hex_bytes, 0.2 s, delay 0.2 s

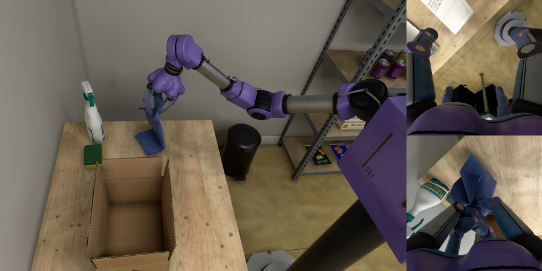R -82 756 810, -28 95 -13, 41 0 -91, 0, tips 0 23 143, 9 -1 177, 0 -25 100, -15 1 181. L 352 642 -31, 0 100 0, -21 0 98, 195, tips 0 110 179, 110 0 179, 0 -110 179, -110 0 179. Camera 940, 10 73 68, 99 -13 0

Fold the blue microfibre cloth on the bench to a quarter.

73A80972E7E47E77CEFF98007FD7D6800800800800800800800800800800800800800800800000800800800800800800800800800800800800
